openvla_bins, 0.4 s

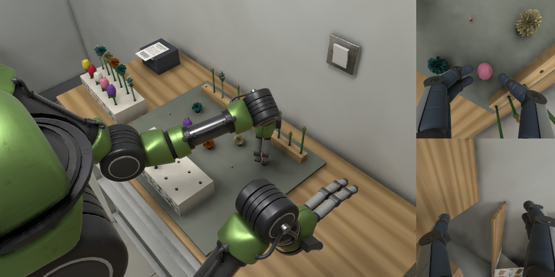R 242 156 774, 77 -7 64, 27 -87 -41, 126, tips 0 -75 146, 12 74 147, -12 74 147. L 165 36 1141, 8 71 70, 28 -69 66, 43, tips 0 31 145, 12 -30 146, -12 -29 147. Base. Camera 909, -8 -71 -70

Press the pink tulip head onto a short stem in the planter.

128 128 128 128 128 128 255 128 128 128 128 128 128 128 128 128 129 136 137 128 128 128 69 128 124 128 128 131 128 128 131 128 128 128 128
